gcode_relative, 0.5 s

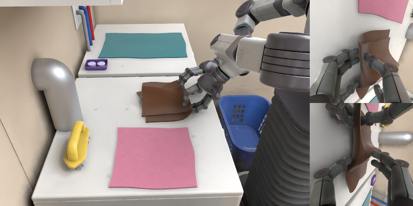R 520 -132 50, 84 28 -47, 44 15 88, 44, tips 0 -31 145, 12 30 146, -12 30 147. L 517 -44 32, 62 -1 -79, 79 -2 62, 8, tips 0 12 145, 12 -14 146, -12 -12 147. Camera 663 720 631, -2 -79 -61, -100 3 0

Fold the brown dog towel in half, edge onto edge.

T1 G91 G1 X12.9 Y-22.8 Z-9.4 A-3.1 B9.4 C-7.2 S44.5
T1 M100 (thumb) 0.0 -0.8 0.9
T2 G91 G1 X-0.6 Y2.9 Z2.2 A0.0 B0.0 C0.0 S0.0
T2 M100 (thumb) 0.0 0.2 -0.1
T2 M100 (index) 0.0 5.9 0.1
T2 M100 (middle) 0.0 7.0 0.4
